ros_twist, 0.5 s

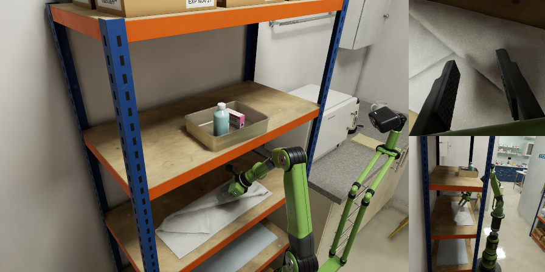R 444 -51 1016, 58 36 -73, 56 -83 3, 45. Camera -253 595 1875, 67 -54 -50, -63 -78 -1

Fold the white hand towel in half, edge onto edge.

twist: {linear: {x: -0.111, y: 0.239, z: -0.024}, angular: {x: 0.01, y: 0.05, z: 1.17}}
gripper: {position: 0.045}
